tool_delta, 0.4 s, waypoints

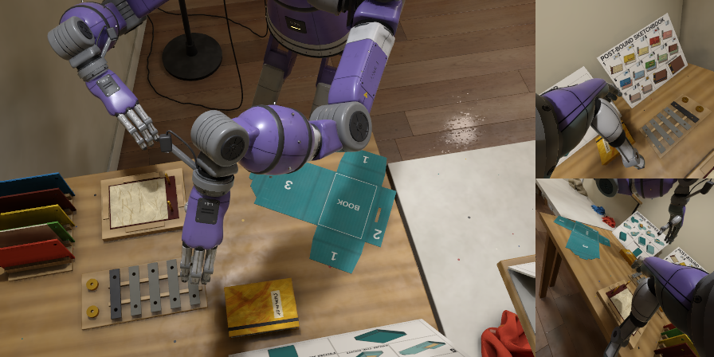R -295 929 631, 12 98 -14, 66 -18 -73, 96, tips 15 -37 106, 21 130 107, 4 130 108, -13 131 105. L -129 823 311, -20 98 6, 6 -5 100, 96, tips 15 21 118, 21 -115 119, 4 -115 120, -13 -116 116. Base. Camera 1902, 0 88 47, 100 0 0

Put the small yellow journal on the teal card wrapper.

R500500500500500500500t500500500i500500500m501500501r500500500 L377437616501482479500t500500500i500501499m500500501r500500500 B500500500
